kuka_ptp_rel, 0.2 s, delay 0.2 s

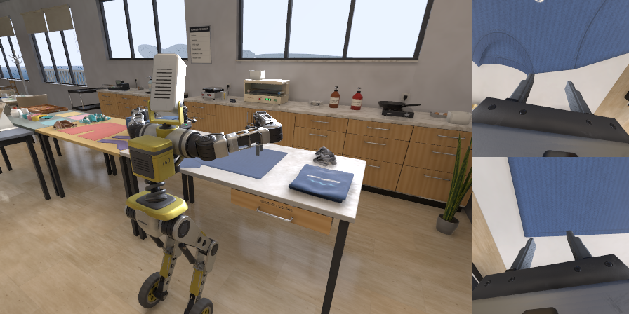R joints 104 48 -99 88 -81 92 -61, 495 -261 953, 0 0 -100, 98 19 0, 62. L joints 99 53 -97 80 -85 91 -63, 509 334 933, 0 0 -100, -100 -1 0, 62. Torso joints 350. Base. Camera -725 -811 1448, 80 47 -37, 51 -86 1

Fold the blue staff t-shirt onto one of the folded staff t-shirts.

R: PTP_REL {A1 -0.78, A2 0.05, A3 -0.41, A4 -1.87, A5 -0.72, A6 -0.83, A7 1.48}
